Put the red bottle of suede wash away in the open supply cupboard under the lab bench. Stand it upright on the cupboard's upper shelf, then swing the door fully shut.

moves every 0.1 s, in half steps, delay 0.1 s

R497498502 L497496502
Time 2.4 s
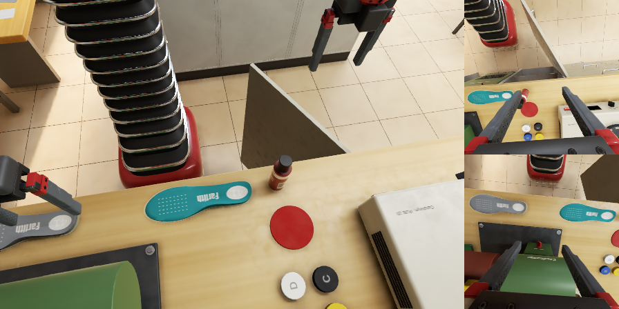C563 R429607275500600500598500518080e400544315 L548603349500600500598500518080e522541391

R505500506500500497500e502490499 L507502482496500501500e507506482
R519500509501500492500e496480501 L521514457491498504500e520514463
R532502513502500486500e494486499 L538526430487496509500e533512441
R541502512501500482500e492500499 L548534413484494512500
R542500514503500480500e496518495 L546534411482494513500
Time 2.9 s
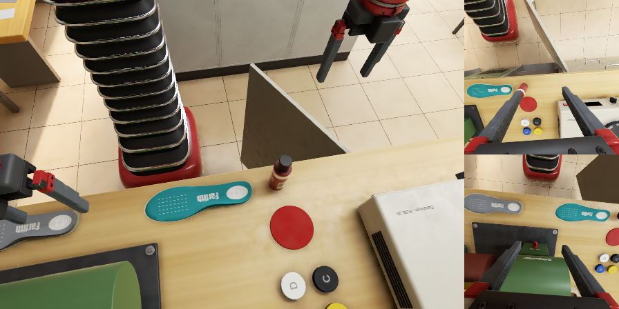C563 R433607276506600501598494518080e399542315 L553607340495600494598506520080e527542384

R534498512503500483500e496522495 L538526420482494509500
R524498509502500486500e501514494 L527520435485494506500
R520498510502500489500 L522516446487494502500
R519496509502500489500 L519518449487494502500
R524492509502500486500e499496496 L519528434480492503500
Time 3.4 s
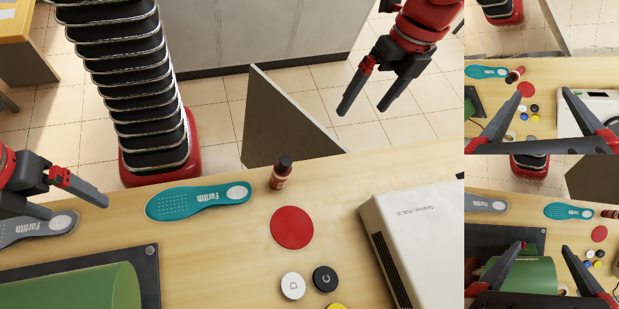C563 R439607278515599502597485518080e398546315 L560611327489598484596514523080e531543374

R530488510503500483500e490488497 L518542420471490501500
R527486510503498483500e488486497 L517548428472488496500
R522482509503498483500 L502538446472490493500
R516480508502498486500 L489524466475492493500
R513480508501498487500 L476514471474492492500
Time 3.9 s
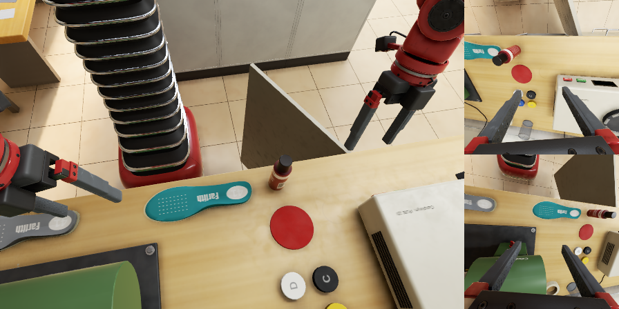C563 R446605279526596504595474519080e396545314 L563620312492594466595518526080e533558371

R510478507502498486500 L467516472473492490500
R511472504503498483500 L463520473469488488500e437634516
R512466506503498483500 L456522480465486486500e414634508
R510460507501496482500e478488494 L447516489464486484500e385624495
R507456510501496482500e474482495 L442512498465484483500e361606476
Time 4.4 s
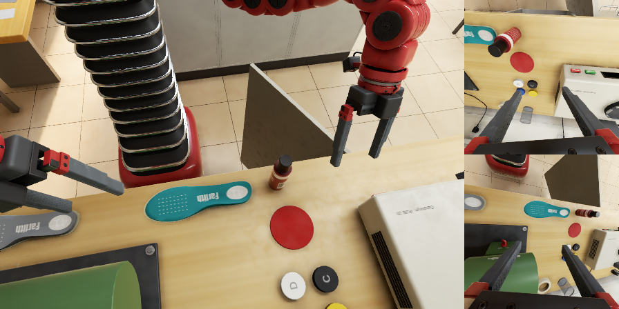C563 R448600280535593506591464520080e393547313 L557624307502586450595515529080e523580373

R504454509500496480500 L433510507467484482500
R504450509500496480500 L425514516468482484500e322568460
R504448509500496480500 L419524528470480483500e317566468
R504444512500498480500e469484495 L416532537473480483500e317562484
R503442515500498480500e464478499 L414536546473478480500
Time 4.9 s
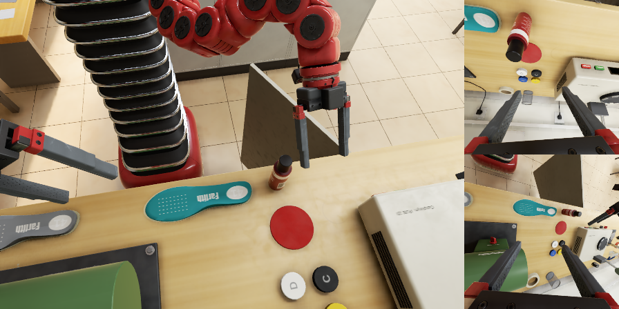C563 R450591281547588508585453522080e388545312 L543626309520570431592510537080e490599367

R501438519500498480500 L414542548473478477500
R499436523501498482500 L418556553474476475500e327598558
R499436526500500483500e468490504 L430572557474474472500e334606582
R499440528499502486500e470488507 L443580554475476473500
R498450531497502490500e476494511 L456574548479478475500
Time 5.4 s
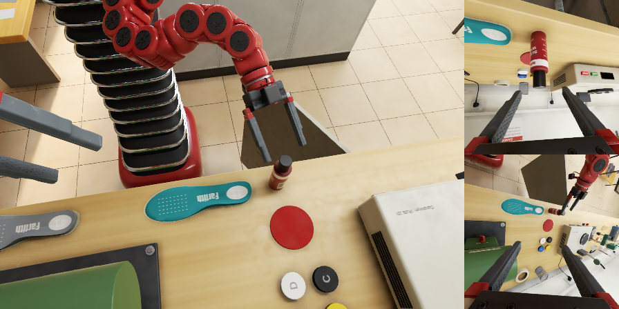C563 R450577285559581507578441523080e380542313 L525639319543548424586503551080e449620378

R497464527498502491500e483500507 L467560537484484482500e422548550
L481538524492488489500e447534539
Le474516519
hold
hold
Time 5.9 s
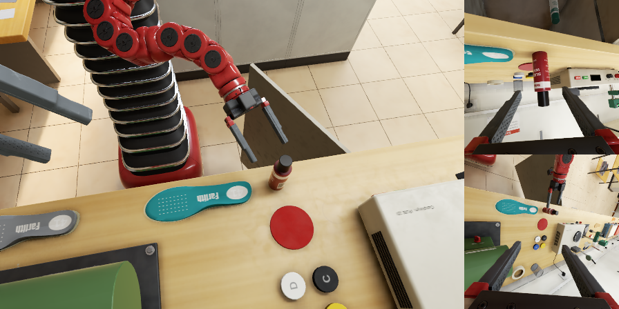C563 R450573288562579506576439522080e377542314 L521647324552540424582500557080e437627386

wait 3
R498496504 L500496503
R499496506 L501496504
hold
L500496503
hold
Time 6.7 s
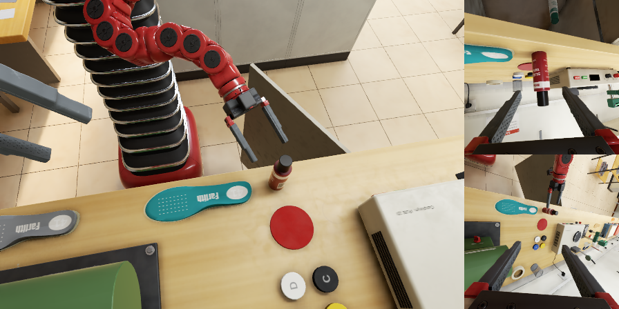C563 R450572289562578506576439522080e377542314 L521647324553540425582500557080e437627386

hold
hold
L514510482499502498500
L530522460
L547532438
L549538429
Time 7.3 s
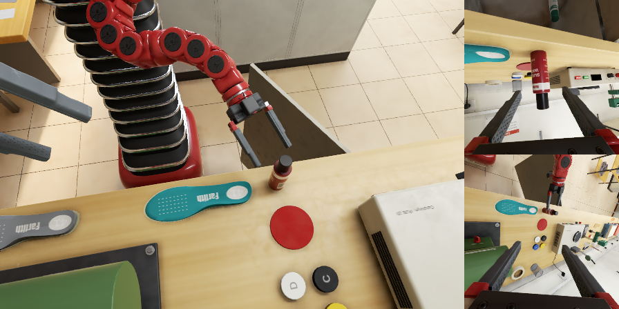C563 R450572289562578506576439522080e377542314 L524649320552539424582500557080e439628385

L545532440
L534524455500500500460
L519512476498500501460
L506508488498500501460
hold
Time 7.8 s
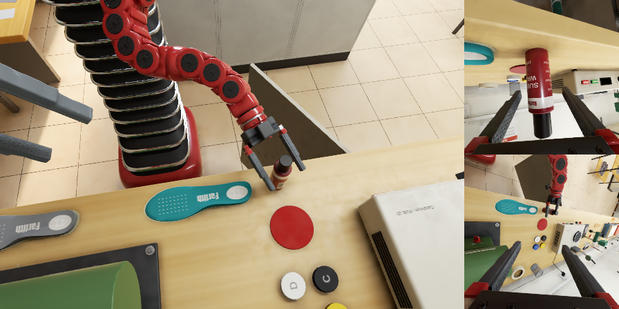C563 R450572289562578506576439522080e377542314 L532655309552538424582500557065e449631379

L500500500500500500460
L500498500500500500460
L501498502500500500490
L500498503500500500490
L500498503500500500490
hold
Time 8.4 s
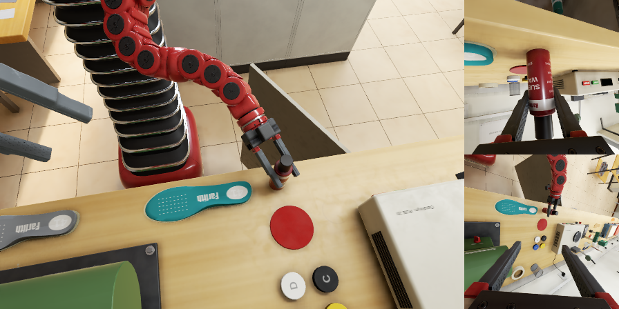C563 R450572289562578507576439522080e377542314 L532655309552538424582500557040e450632379

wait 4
L498498501
hold
hold
L493482508
L488470521e483478497
L481464559500496500500
L474474596500492500500
L475492625500490500500
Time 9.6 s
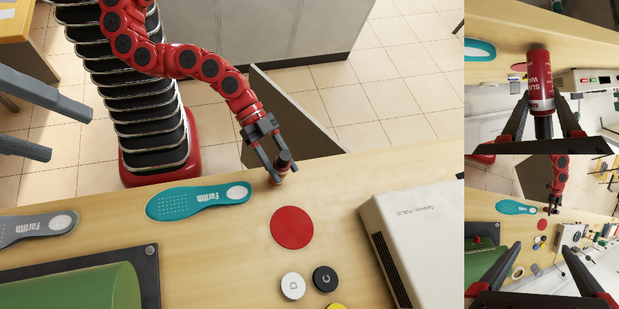C563 R450573289562579507576439522080e377542314 L530651314553539424582500557040e445629381

L482516630499490498500
L491554613e469540565
L497582587499494498500e480552557
L496602552
L499596526
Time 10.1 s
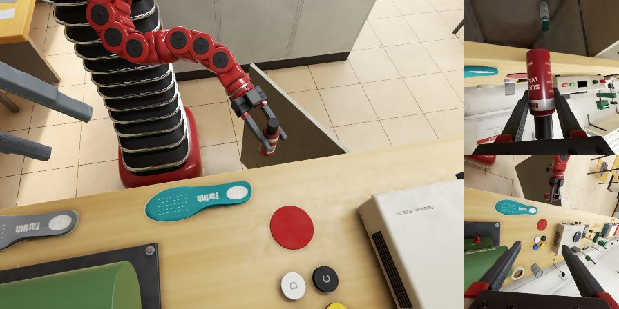C563 R450572289562578507576439522080e377542314 L527657335557538427579500561040e439634392

L496570511
hold
L498510504501498502500
hold
hold
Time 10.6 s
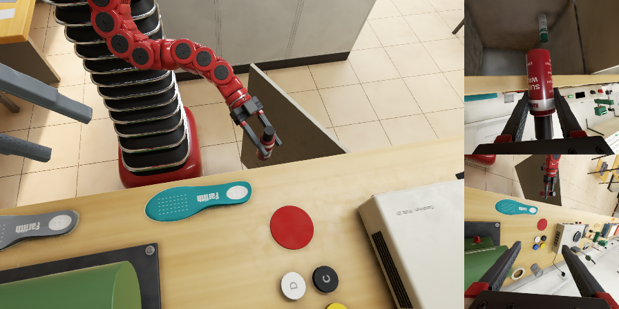C563 R450572289562578506576439522080e377542314 L527670338557538428578500562040e438642398

hold
L498500501
R498504504e502506499 L498506501e500508497
R498514504e502514499 L500514503e500516497
R500526503e502526499 L500524503e500528497
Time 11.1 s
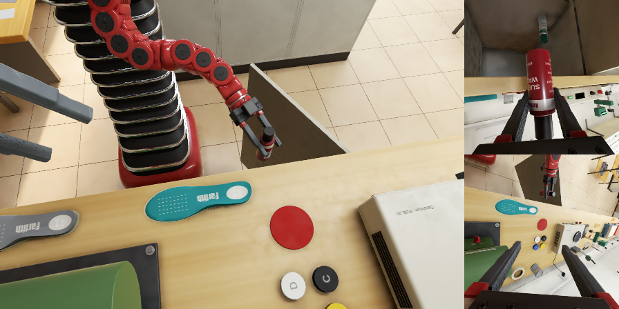C563 R450573289562579506576439522080e377543314 L527672338558539428578500562040e438643397

R498536501e502536499 L500534503e502538499
R498546501e502546499 L498546501e502548499
R500556503e502556499 L498556501e501556502
R500562503e502564499 L498562501e502560503
R498562504e502562499 L500560503e502558503
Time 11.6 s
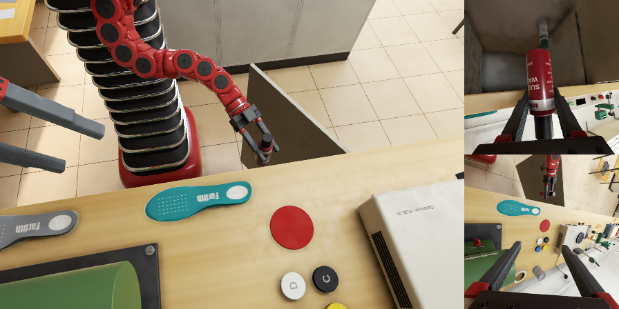C563 R450584289562579506576439522080e377554314 L527682338558538428578500562040e438653398

R498554504e502554499 L500552503e503552500
R498548504e502548499 L500546503e502548499
R500546503e502546499 L500546503e502548499
R500546503e502546499 L500546503e502548499
R500544503e502544499 L500542503e502546496
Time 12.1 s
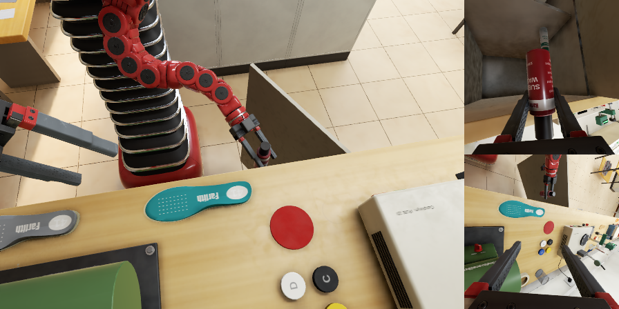C563 R450595289562578507576439522080e377565315 L527693338558538428578500562040e438663398

R500546503e502548499 L500546503e500548497
R500548503e502548499 L498546501e500550497
R500548503e502550499 L498548501e502552499
R500548503e502548499 L500546500e502552499
R498550504e502552499 L500550503e502554499
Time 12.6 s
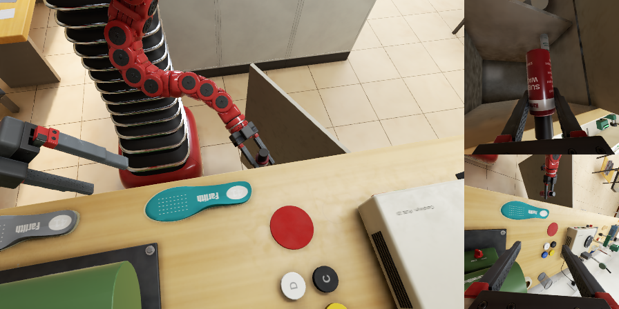C563 R450604289562579507576439522080e377573315 L527702338558539428578500562040e438671398

R498552504e502552499 L500552503e502554499
R498550501e502552499 L500550503e500552497
R498552501e502552499 L498552501e502554499
R500550503e502552499 L498550501e502552499
R500550503e500550500 L498550501e502552499
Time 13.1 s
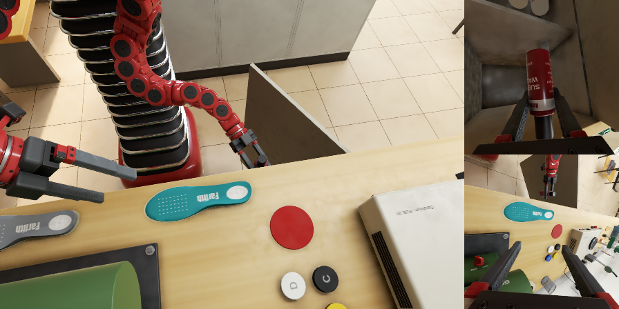C563 R450615289562579507576439522080e377584314 L527713338558539428578500562040e438682398

R500546503e500548500 L501546502e502550496
R498548501e502550499 L501548502e502552496
R498552501e502554499 L500552503e502554499
R500550503e502552499 L498550501e502552499
R498550504e500550500 L498548501e502550499
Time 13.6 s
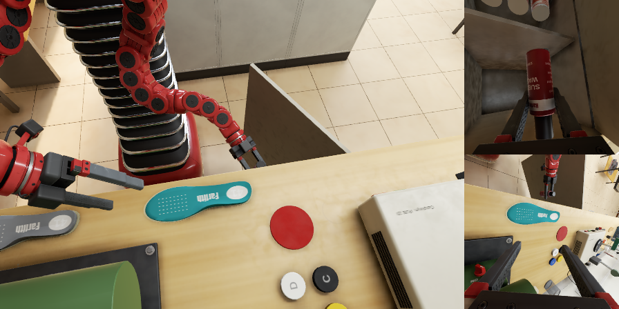C563 R450627289562578507576439522080e377597314 L527725338558539428578500562040e438695398

R498546504e500546500 L498544501e500548497
R498548501e502550499 L498548501e502552499
R500550503e502550499 L500550503e502554499
R500550503e502552499 L501550502e502554499
R500550503e500550500 L501548502e500552497
